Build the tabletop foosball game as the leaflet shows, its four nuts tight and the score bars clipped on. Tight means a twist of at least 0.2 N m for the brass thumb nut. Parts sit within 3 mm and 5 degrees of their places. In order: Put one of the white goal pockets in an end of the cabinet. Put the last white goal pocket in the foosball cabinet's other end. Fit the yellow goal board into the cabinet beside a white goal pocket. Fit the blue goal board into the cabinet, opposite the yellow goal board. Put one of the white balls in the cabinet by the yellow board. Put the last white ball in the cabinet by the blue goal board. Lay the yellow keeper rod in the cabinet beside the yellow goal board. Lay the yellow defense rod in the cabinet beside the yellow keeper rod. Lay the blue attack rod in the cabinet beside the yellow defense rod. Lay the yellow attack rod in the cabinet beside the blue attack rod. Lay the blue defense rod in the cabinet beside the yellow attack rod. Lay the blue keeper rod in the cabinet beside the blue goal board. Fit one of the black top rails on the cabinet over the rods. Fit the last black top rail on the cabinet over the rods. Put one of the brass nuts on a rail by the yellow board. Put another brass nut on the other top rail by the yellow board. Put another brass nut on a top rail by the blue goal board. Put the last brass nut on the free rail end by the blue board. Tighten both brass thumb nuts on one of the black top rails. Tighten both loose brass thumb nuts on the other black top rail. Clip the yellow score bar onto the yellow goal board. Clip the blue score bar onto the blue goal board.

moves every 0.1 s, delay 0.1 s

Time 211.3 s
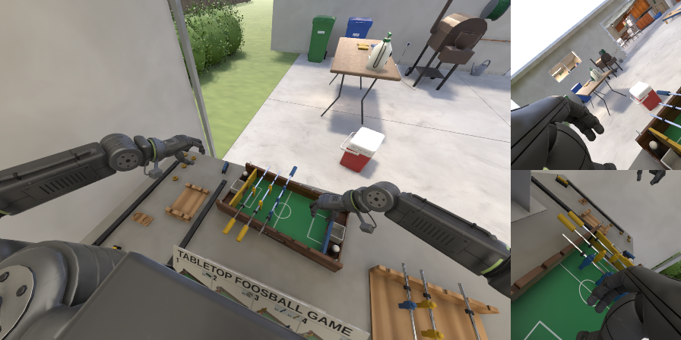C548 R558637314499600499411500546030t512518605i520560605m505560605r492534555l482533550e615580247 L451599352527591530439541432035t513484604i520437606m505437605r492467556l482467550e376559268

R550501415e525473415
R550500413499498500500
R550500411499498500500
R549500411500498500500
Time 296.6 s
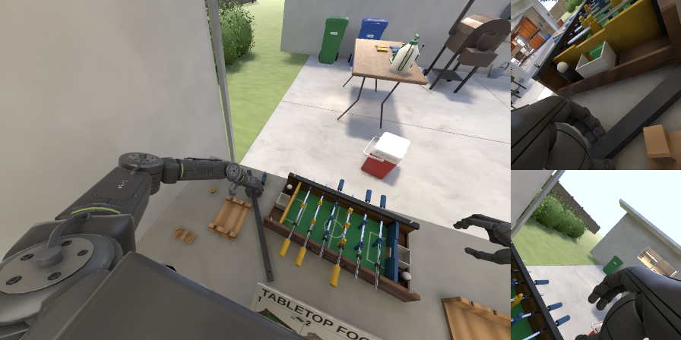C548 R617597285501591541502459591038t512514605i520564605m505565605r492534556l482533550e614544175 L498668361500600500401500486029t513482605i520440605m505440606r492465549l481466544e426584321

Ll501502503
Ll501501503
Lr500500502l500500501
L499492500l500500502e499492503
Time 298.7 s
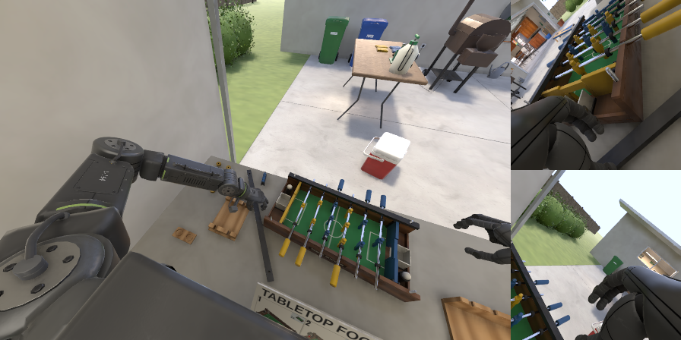C548 R618597285501591541502459591038t512514605i520564605m505565605r492534556l482533550e614544175 L501658338499600500401499485034t513484605i520438605m505438606r492466556l482468550e418573321

L502530499
L500520499
hold
L499503500
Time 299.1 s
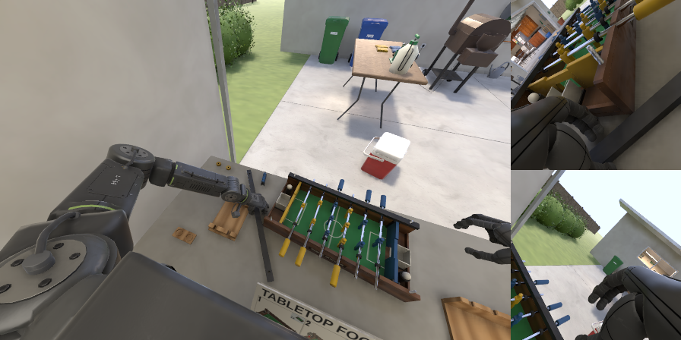C548 R618597285501591541502459591038t512514605i520564605m505565605r492534556l482533550e614544175 L502668338499600500401499484034t513484605i520438605m505438606r492466556l482468550e422578321

hold
hold
hold
L499499500t500495500i500505500m500505500
L498498500
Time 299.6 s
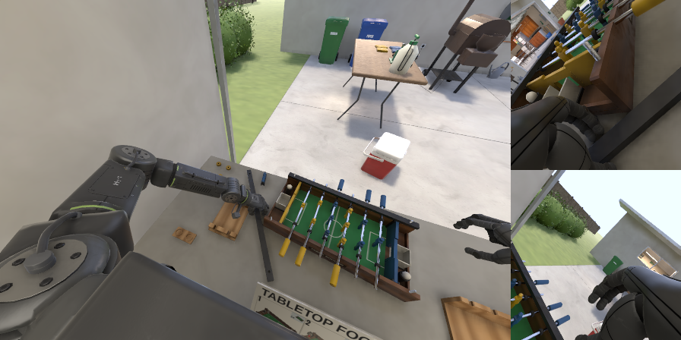C548 R618597285501591541502459591038t512514605i520564605m505565605r492534556l482533550e614544175 L502668338499600500401499484034t513484605i520438605m505438605r492466556l482468550e422579322

Lt500495500i500505500m500505500
L499498499t500495500i500505500m500505500
Lt500495500i500505500m500505500
Lt500496500i500506500m500505500
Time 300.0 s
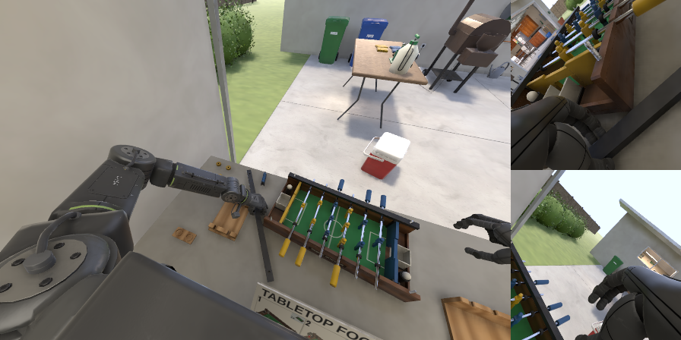C548 R618597285501591541502459591038t512514605i520564605m505565605r492534556l482533550e614544175 L502668338499600500401499484022t513478605i520444605m505444605r492466556l482468550e422579321

L499498499t500499500i500501500m500501500
L500497499t500492498i499503499m500503499r500500499
L499495499t501484495i498506498m499506497r500500497l501500498
L500492499t502481494i498509497m499509496
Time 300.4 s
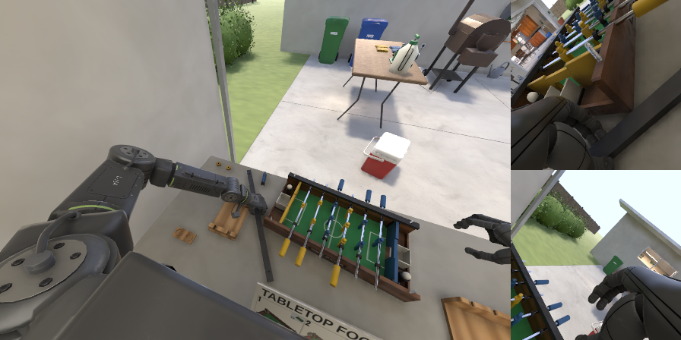C548 R618597285501591541502459591038t512514605i520564605m505565605r492534556l482533550e614544175 L502668338499600500401499484019t513477605i520446606m506446606r492466555l482468550e422578321

L500482499
L500470500t502482494i499511497m500510496r500500498l501500498
L499452500r500500498
L499438501r499500498l500500498e482468500
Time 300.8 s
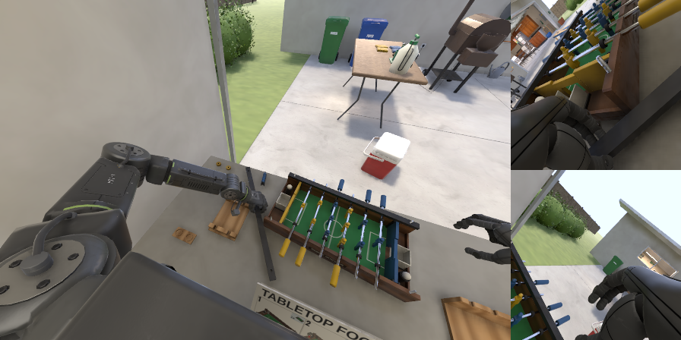C548 R617597285501591541502459591038t512514605i520564605m505565605r492534556l482533550e614544175 L502661338499600500401499484017t513476604i520446606m505446605r492466552l483468547e420576321

L503428501500499500500r499500498l500500498e484462501
L509425501500497500500
L521429501499493500500r500500498l500499498
L533438500499490500500
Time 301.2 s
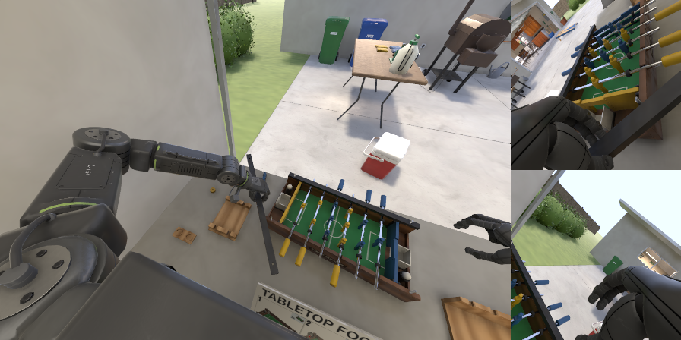C548 R618597285501591541502459591038t512514605i520564605m505565605r492534556l482533550e614544175 L504639339499600501402500482017t513476605i520447606m506447605r492467550l482467545e415566321

L548452500499485500500
L560467499500481500500r500499499l500499499
L568481496500478500500e563505522
L572490490501476499500e571510519
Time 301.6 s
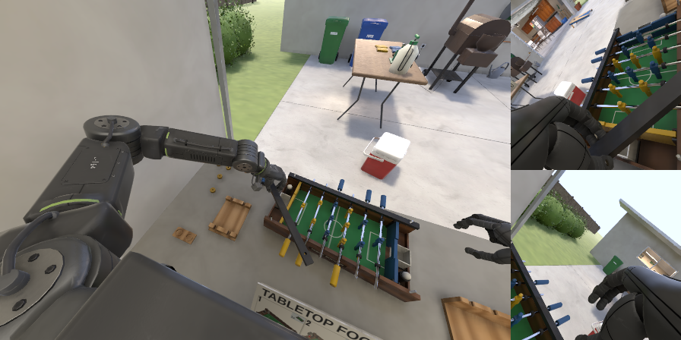C548 R618597285501591541502459591038t512514605i520564605m505565605r492534556l482533550e614544175 L519624339499600499406498466017t513476605i520447606m506447605r492466548l482466544e423561326

L569495478501475499500e574514513
L563499465501475499500r500499499l500499499e573516507
L556499452501476499500
L549500442501477499500e576511495
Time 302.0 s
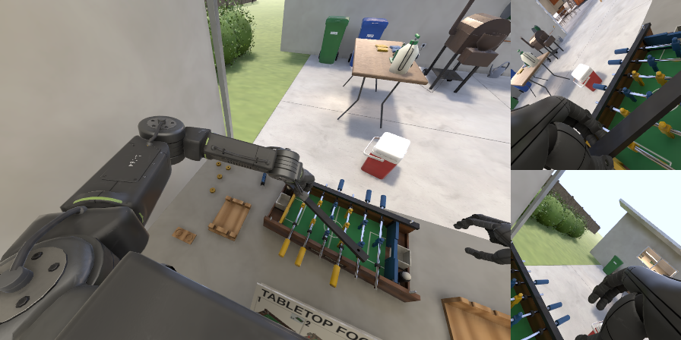C548 R617597285501591540502459591038t512514605i520564605m505565605r492534556l482533550e614544175 L538623334499600499417498444017t513476605i520447606m506447605r492466548l482465543e445565331

L542499436501479499500e575497492
L536500434501480499500r500499499e578482487
L532506434500481500500e580475480
L529513437500482500500e580471472
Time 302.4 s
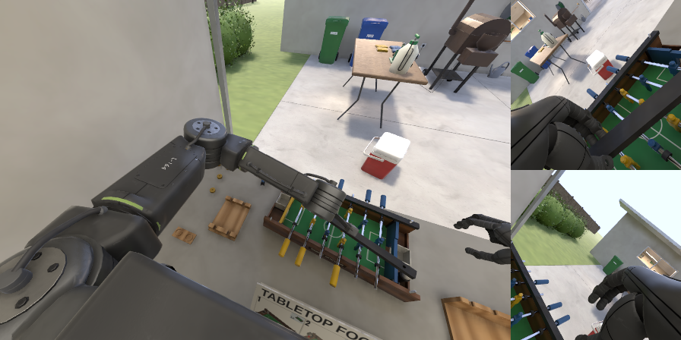C548 R617597285501591541502459591038t512514605i520564605m505565605r492534556l482533550e613544175 L555623312500600499435499424017t513476605i520447606m506447605r492464547l482465543e470565329

L522527448500486500500e568487469
L514538463501490500500e549506472
L506541479e524524482
L501537491e509530489
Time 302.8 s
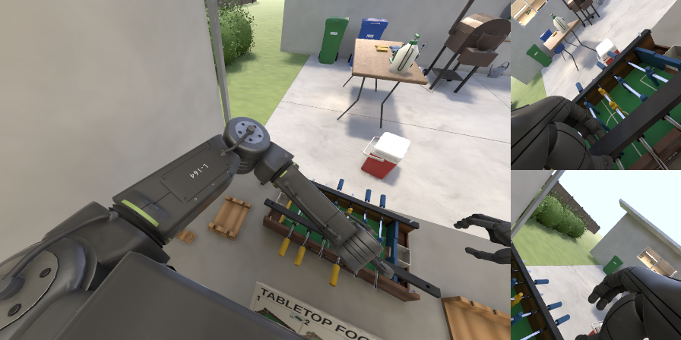C548 R617597285501591541502459591038t512514605i520564605m505565605r492534556l482533550e613544175 L562632296499600500448499415017t513476605i520447606m506447605r492464547l482465542e492560320

L499524497
hold
hold
hold
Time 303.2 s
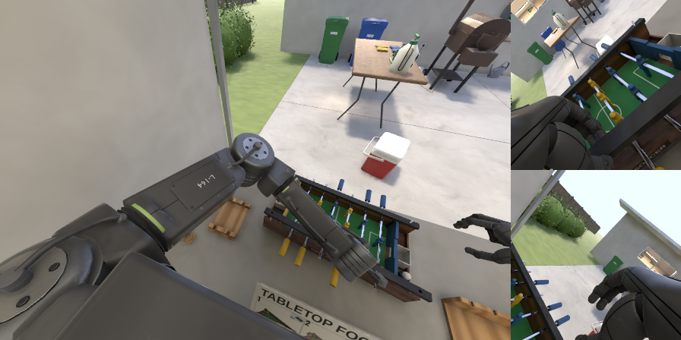C548 R617597285501591541502459591038t512514605i520564605m505565605r492534556l482533550e614544175 L563641294499600500449499414017t513476605i520447606m506447605r492464547l482465542e494568317

hold
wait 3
L498499500
hold
hold
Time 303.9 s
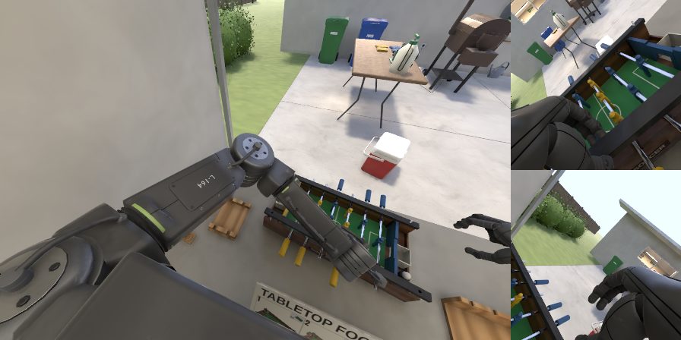C548 R617597285501591541502459591038t512514605i520564605m505565605r492534556l482533550e613544175 L562641295499600500449499414017t513476605i520447606m506447605r492464547l482465542e494568317

L498503500500499500500
L499506500500498500500
L499508501
L499507501
hold
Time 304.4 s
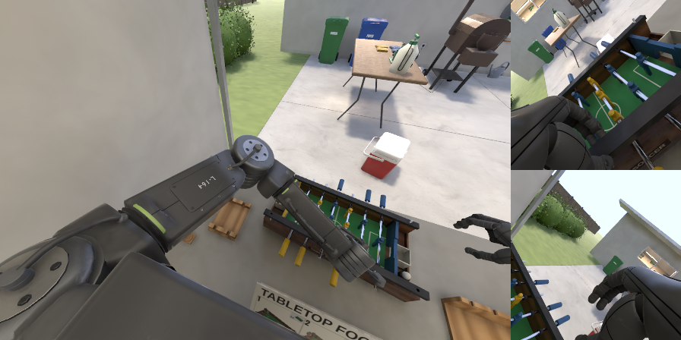C548 R617597285501591541502459591038t512514605i520564605m505565605r492534556l482533550e613544175 L562642295499600500450499413017t513476605i520447606m506447605r492464547l482465542e494569317

hold
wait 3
L498500499
hold
L498501499
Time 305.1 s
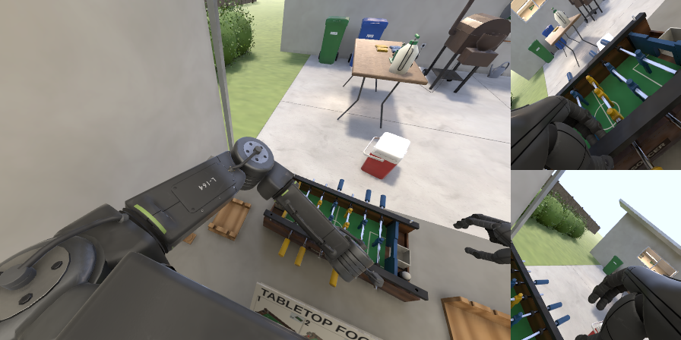C548 R617597285501591541502459591038t512514605i520564605m505565605r492534556l482533550e613544175 L562644295499600500450499413017t513476605i520447606m506447605r492464547l482465542e494570317

hold
L499501500
hold
hold
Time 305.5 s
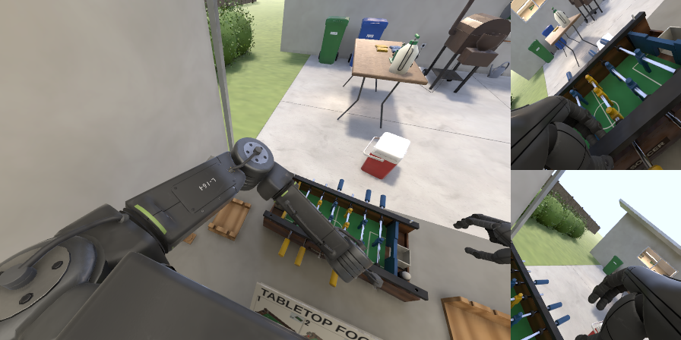C548 R617597285501591541502459591038t512514605i520564605m505565605r492534556l482533550e613544175 L562644295499600500450499413017t513476605i520447606m506447605r492464547l482465542e494571316

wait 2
L501500499500499500500
L503500498500498500500
L504500498
L503500500
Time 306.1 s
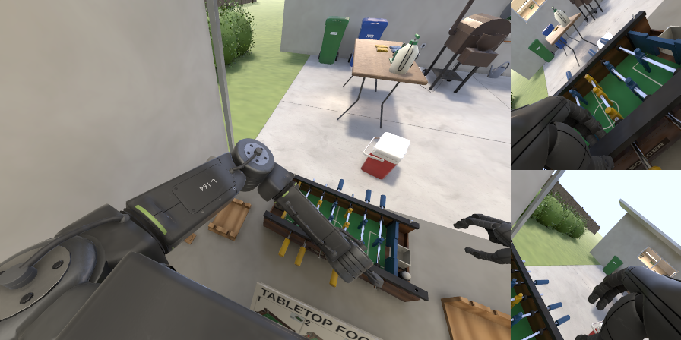C548 R617597285501591541502459591038t512514605i520564605m505565605r492534556l482533550e613544175 L563645295499600500451499413017t513477605i520447606m506447605r492464547l482465542e495571316

L502500501500499499500
L502501502
L501501502i499508497m499507497
L500500502
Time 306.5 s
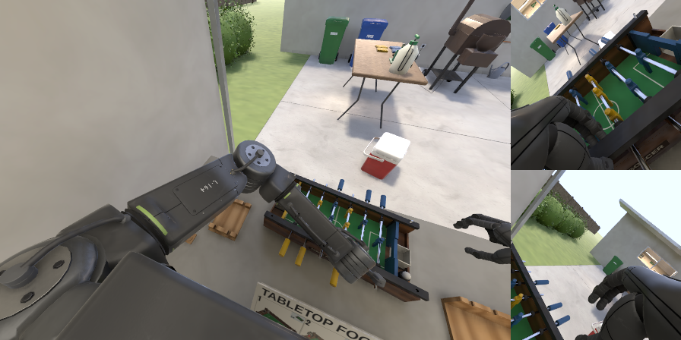C548 R617597285501591541502459591038t512514605i520564605m505565605r492534556l482533550e614544175 L564645295499600500452499412017t511478605i520449605m505448605r492464547l482465542e496572316

L499500501
L499500500
L498500499
hold
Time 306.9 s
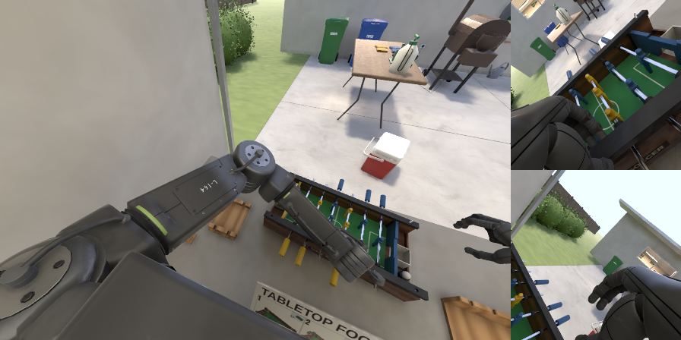C548 R617597285501591541502459591038t512514605i520564605m505565605r492534556l482533550e614544176 L564645295499600499452499412017t511479605i520449605m504449605r492464547l482465542e495572316

L499500500500501500500
L500500500500502500500
hold
L500500500500502500500
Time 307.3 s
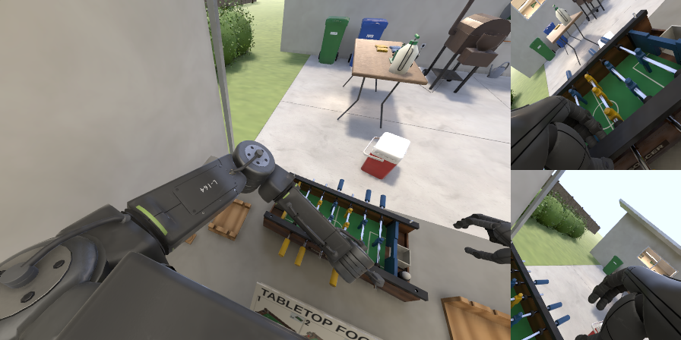C548 R617597285501591541502459591038t512514605i520564605m505565605r492534556l482533550e614544175 L563645295499600499452499412017t512478605i520449605m504448605r492464547l482465542e495572316

hold
Lt504479494m500506498
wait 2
L500501500
L500503500
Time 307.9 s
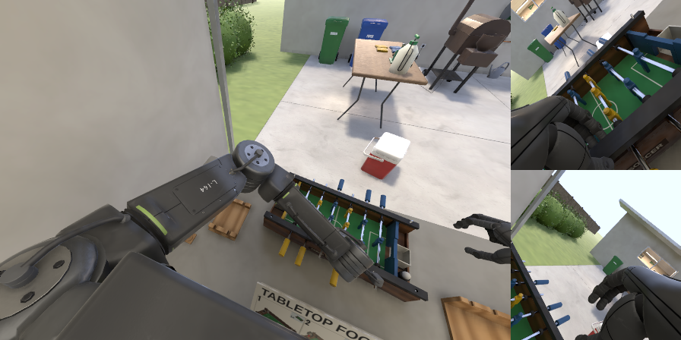C548 R617597285501591541502459591038t512514605i520564605m505565605r492534556l482533550e614544175 L563645295499600499450499413017t512478605i520449605m505448605r492464547l482465542e495572316

L500505500e498510498
L500507500e497513498
L501507500e496514498
L501507501e498513497
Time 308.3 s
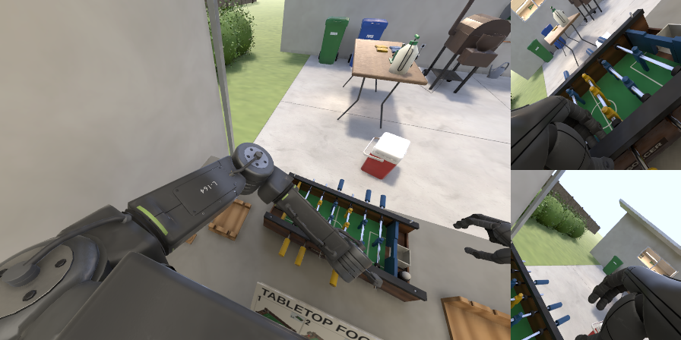C548 R617597285501591541502459591038t512514605i520564605m505565605r492534556l482533550e614544175 L564647295499600499450499413017t512478605i520449605m505448605r492464547l482465542e494574316

L500507500e497513497
L500508500e496513497
L500507500
hold
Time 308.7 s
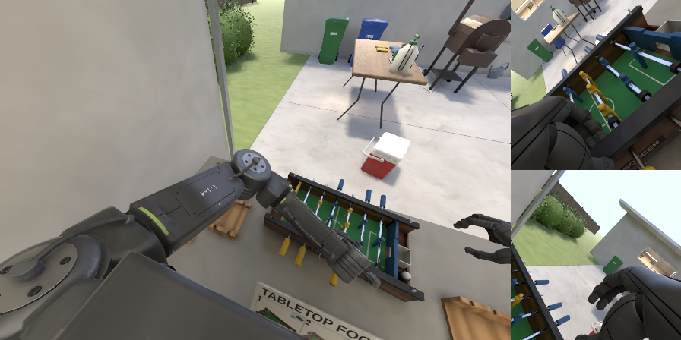C548 R617597285501591541502459591038t512514605i520564605m505565605r492534556l482533550e614544175 L564649295499600499450499413017t512478605i520449605m505449605r492464547l482465542e493578315

L499499500
L500499500
hold
L500500500
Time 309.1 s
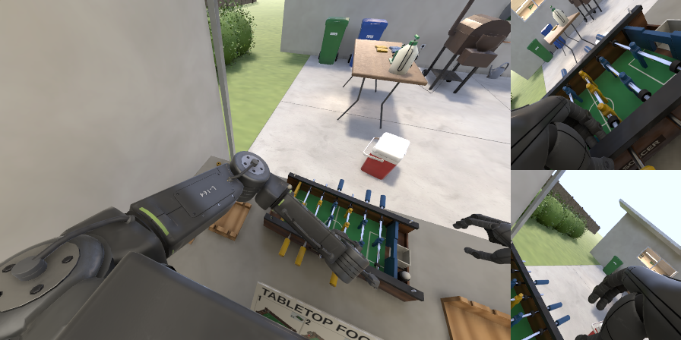C548 R618598285501591541502459591038t512514605i520564605m505565605r492534556l482533550e614544176 L564650295499600499450499413017t512478605i520449605m505449605r492464547l482465542e493579315

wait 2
Lt504480494i499506498m500505498
Lt502490498i499503499m500502499
L500499500t500501500i500499500m500499500
hold
L500498500t500501500i500498500m500498500
L499495500t500501500i500497500m500497500e501493502
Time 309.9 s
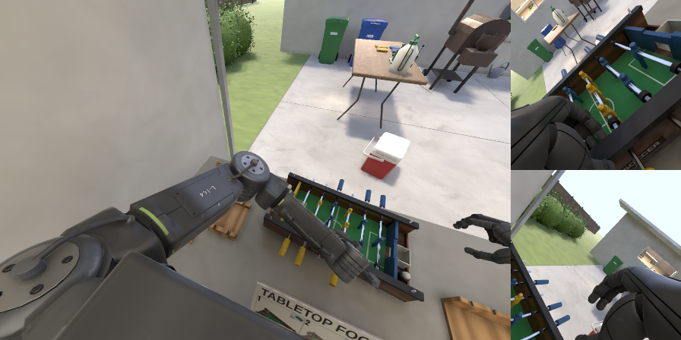C548 R617598285501591541502459591038t512514605i520564605m505565605r492534556l482533550e614544175 L564649295499600499450499413021t512481605i520448605m505448605r492464547l482465542e492579315

L498490500t501502500i500496500m500496500e503487503
L497480501t501507499i500490500m500490500r500501501l500501501e504476506
L493471504t501508499i500489500m500489500r500502505l500502504e501467510
L478465517500498499500t500504499r500501504l500501503e485461520
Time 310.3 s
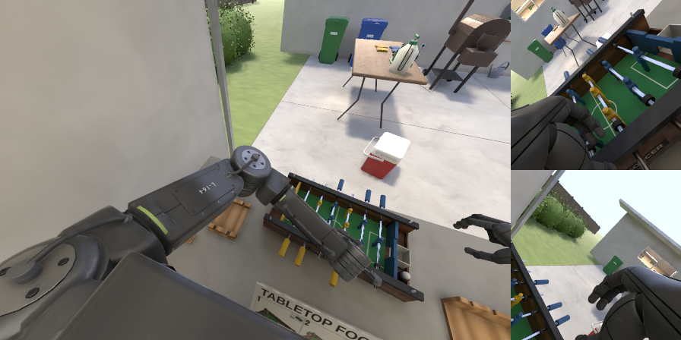C548 R617598285501591541502459591038t512514605i520564605m505565605r492534556l482533550e613544175 L563646296499600499450499413033t512486605i520441605m505440605r492465547l482465543e493576316

L460465532501497499500r500501506l501501505e473448526
L443475547500495499500t500498500m501499500e458442530
L433487555500495500500r500500504l501501503e447451528
L429496558500494501500r500500502e436467525
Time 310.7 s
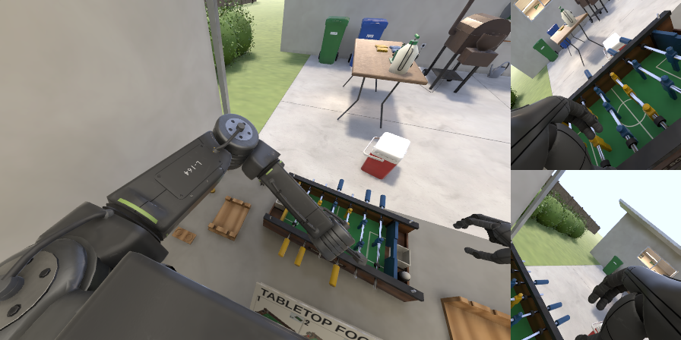C548 R617598285501591541502459591038t512514605i520564605m505565605r492534556l482533550e613544175 L551636306501600500453501412041t512488604i520435605m505434605r492466554l482467548e486560323

L428501558500494501500l500500501e427483521
L428503558500494501500l500500501
L427504559500494501500
L427503559500494500500e413500502
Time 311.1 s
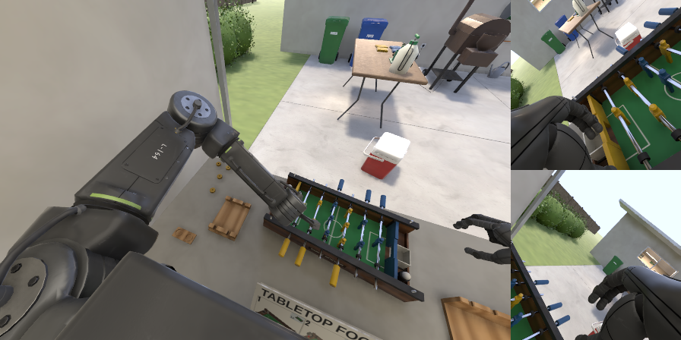C548 R617598285501591541502459591038t512514605i520564605m505565605r492534556l482533550e614544175 L529636325501600500459500409040t513487604i520435605m506434605r492466555l482467550e464552331

L426502559500494500500e408513492
L425502558500494500500e411514485
L425503559500494501500e418516478
L426503560501494501500
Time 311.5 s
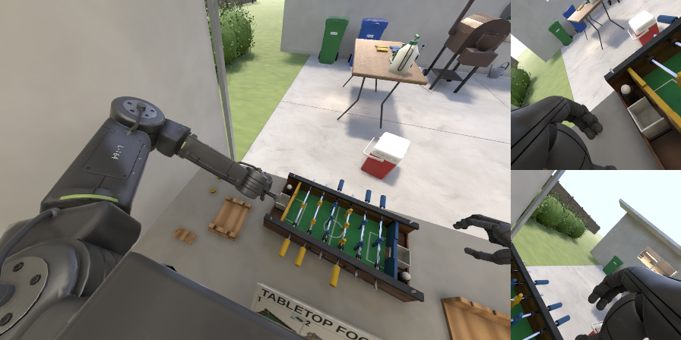C548 R617598285501591541502459591038t512514605i520564605m505565605r492534556l482533550e614544175 L506637345501600499465500406040t513487604i520435605m506434605r492466555l482467550e435554330

L427502561501494500500
L427501561501494500500
L426500560501494500500
L427504559501494500500
